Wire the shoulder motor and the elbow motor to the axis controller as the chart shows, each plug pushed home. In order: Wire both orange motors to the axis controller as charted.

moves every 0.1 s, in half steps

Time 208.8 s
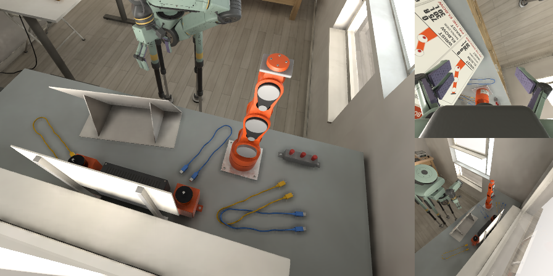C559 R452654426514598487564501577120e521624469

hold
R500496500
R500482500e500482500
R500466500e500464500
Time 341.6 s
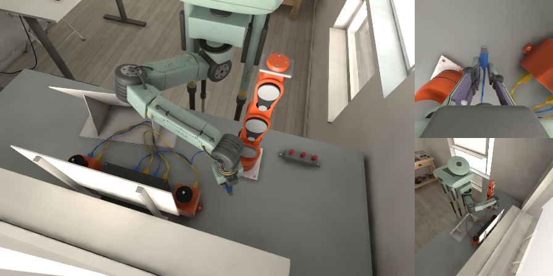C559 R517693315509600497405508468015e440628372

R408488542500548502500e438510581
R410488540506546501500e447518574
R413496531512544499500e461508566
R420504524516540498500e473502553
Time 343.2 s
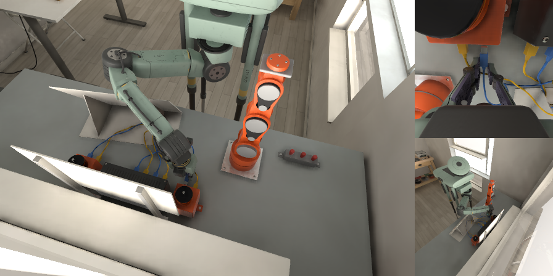C559 R484700326510599507404508527015e425635395

R498498484503498508500
R498500484
R497500488500500502500
R497500488
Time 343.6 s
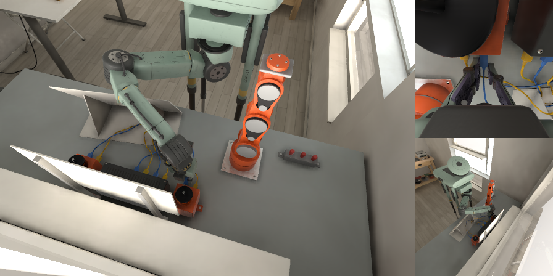C559 R484700323507599508404504526015e427634391

R497500486
R494500483
R494500481
R494500481
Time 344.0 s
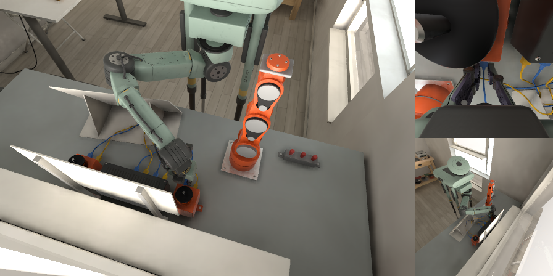C559 R484700321507599510404504526015e428634389

R492500477
R491502475
R492502479
R495500488e499490508
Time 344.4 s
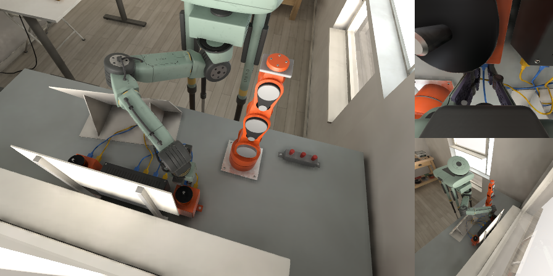C559 R484700321507599511403504526015e428635388

R498500498
R498500500
hold
hold
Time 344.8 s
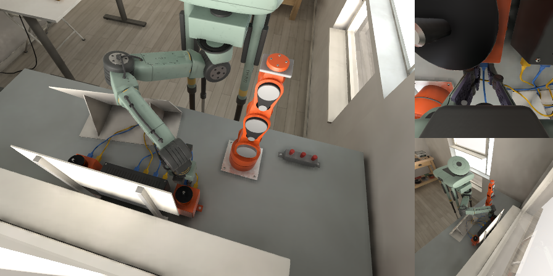C559 R484700321507599509404504526015e428634390

R498498498e504486502
Re509466505
Re515454505
Re513460505
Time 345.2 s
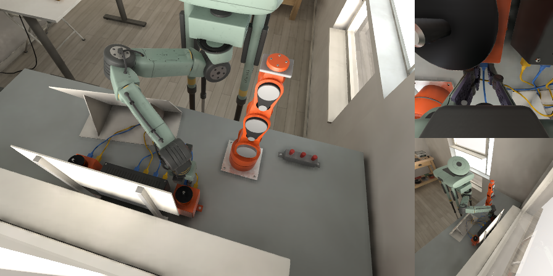C559 R484700321507599509404504526015e430628390

hold
hold
hold
R495498492
R495498486e497516492
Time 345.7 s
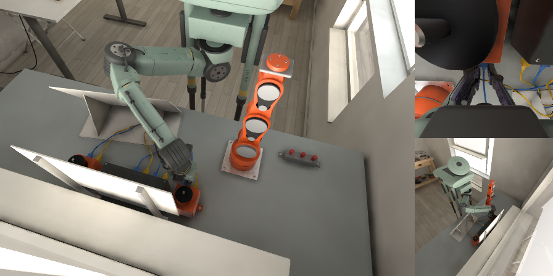C559 R484700321507599509404504526015e430626390

R492498481e497524488
R492498477e497522490
R491500475
R492500479
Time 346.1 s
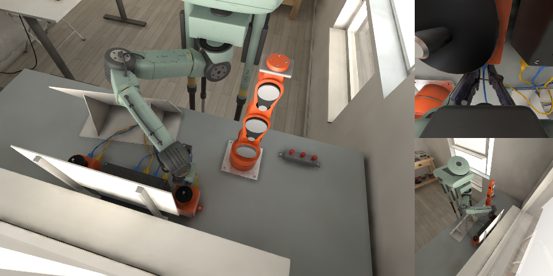C559 R483700320507599512403504526015e430630388

R495500488
R498500498
R498498498
R498498498
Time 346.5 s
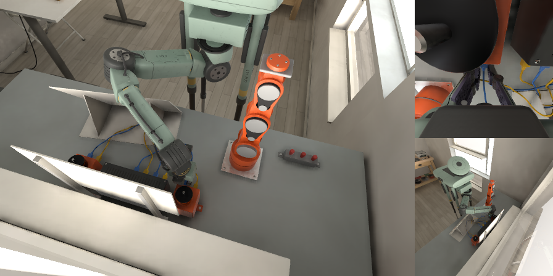C559 R483700320507599509404504526015e429630390

hold
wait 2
R498500498500500500510
R498500498500500500509
hold
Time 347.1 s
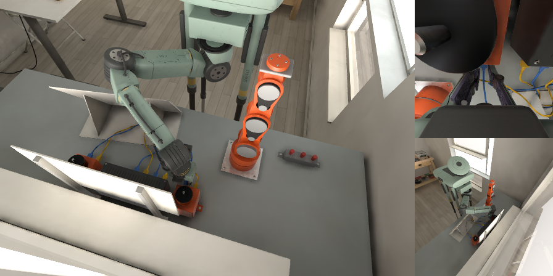C559 R483700320507599509403504526020e429630389

R500500500498502500500
hold
R500500502492500505500
R500502504487500507500
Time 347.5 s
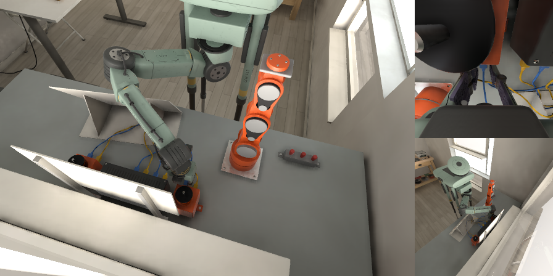C559 R483700320505600506404503527024e429630390

R502504502485500508500
R500504500485502508500
R500504498487502507500
R500502498490500505500e496506504
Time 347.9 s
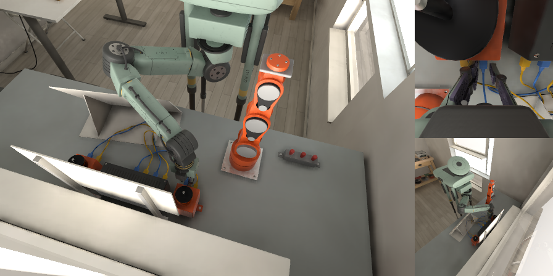C559 R483701320499600495404501527024e428628394

hold
hold
hold
R500500500500500500476
hold
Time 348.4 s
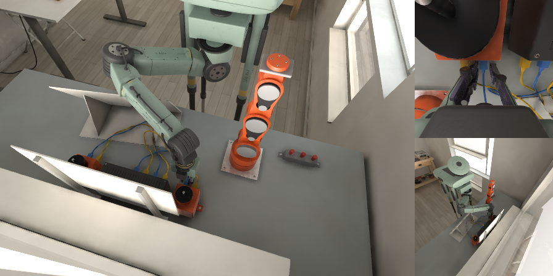C559 R483701320498600493404500527024e428629394

hold
hold
hold
hold
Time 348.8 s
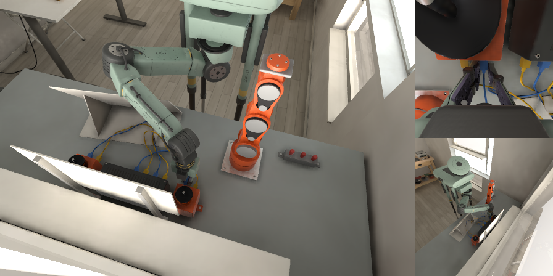C559 R483701320498600493404500527015e428629394

hold
hold
hold
hold
R498500496
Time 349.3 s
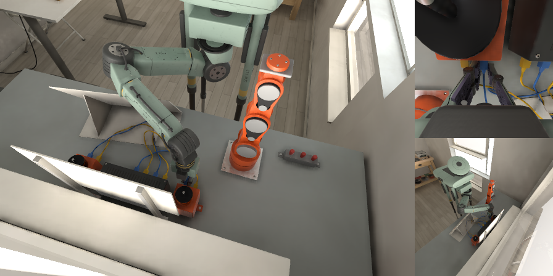C559 R483701320498600493404500527015e428629394

R497500490
R494500485
R494500479
R492500479
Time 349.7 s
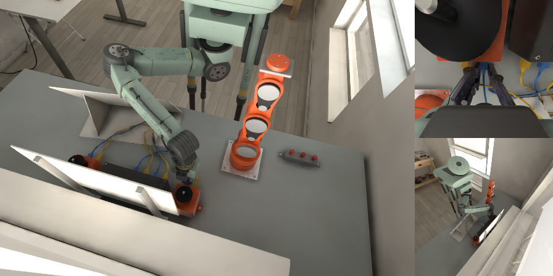C559 R483701320499600496404500527015e428629392

R494500483
R498500498
R499500506
R501498508
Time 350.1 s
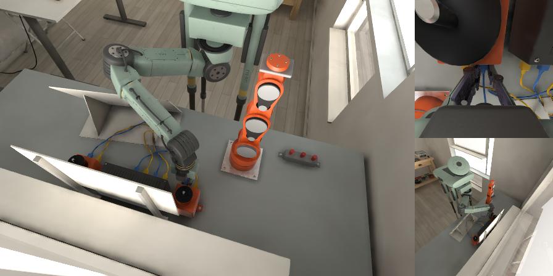C559 R483701319499600493404500526015e428630393

R501498506
hold
hold
R498498500
R497500494
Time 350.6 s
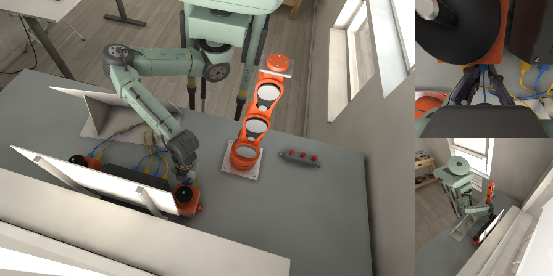C559 R483701319499600493404500527015e428630393

hold
R497500494498502500515
R498500496
R498500500
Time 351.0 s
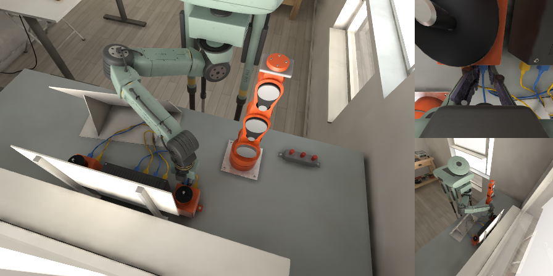C559 R483701319499600493404500527021e428630393

hold
R502498502
R503482506
R503464510
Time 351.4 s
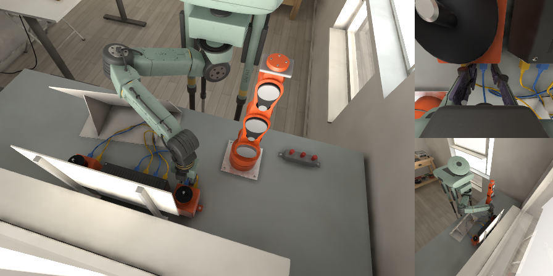C559 R483700319498600493404500527030e428629394

R502448518496502502500e494496519
R495438527488506503500e488498537
R484430538477512506500e481486570
R475426547469518509540e477498585
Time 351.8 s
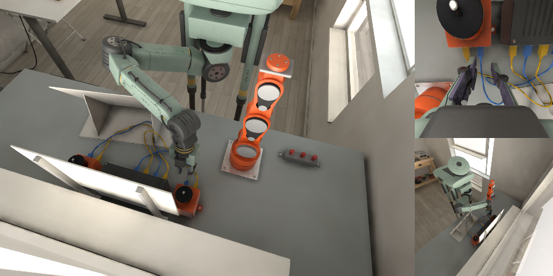C559 R482687325495598483405500532030e425627403

R470420555469522509540e483496590
R468422556477522510540
R468426556481522512540
R471440553487518509537
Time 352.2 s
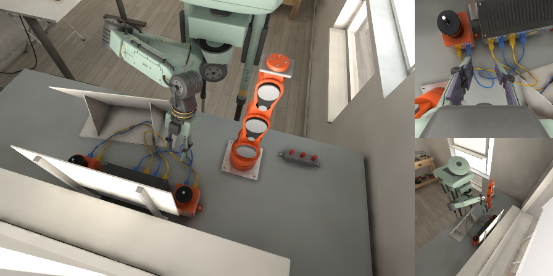C559 R475669337483592465412501547052e423624422

R475464547493512507500
R482488538498504502500
R490500521
hold
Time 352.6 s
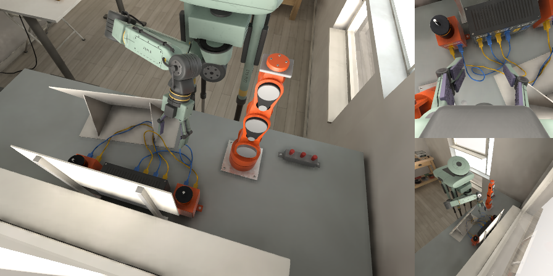C559 R471665345478590463414501551081e423625433

hold
hold
hold
hold
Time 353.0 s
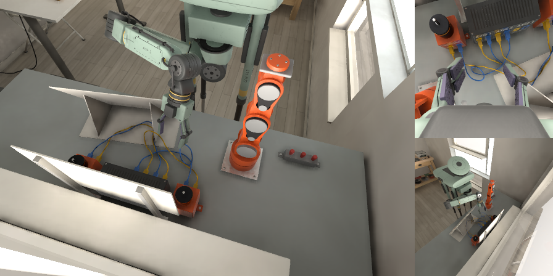C559 R471665345478591463414500551081e423624432

hold
hold
hold
hold
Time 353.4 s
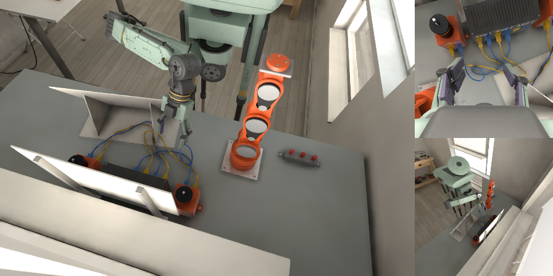C559 R471665345478591463414500551081e423624432

hold
hold
hold
hold
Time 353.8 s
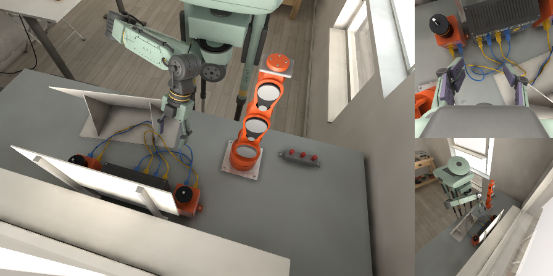C559 R471665345478591464414500551081e423624432

done
